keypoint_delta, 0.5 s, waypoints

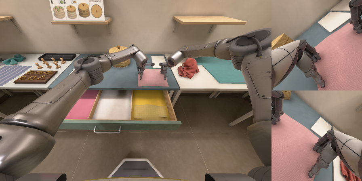R 244 487 680, 0 100 4, 1 -4 100, 62, tips 8 -16 131, 25 61 136, 7 62 135, -11 62 131. L 52 488 682, 0 100 4, -1 4 -100, 62, tips 8 17 131, 25 -62 135, 6 -62 135, -11 -62 131. Base. Head 0 46. Camera 1304, 0 72 69, 100 0 0

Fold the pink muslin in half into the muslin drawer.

R500504501500499504500500495t500500501i500500500m500499500r500500500 L500503502501499506500501488t502486503m500500500r500500500 B500500500
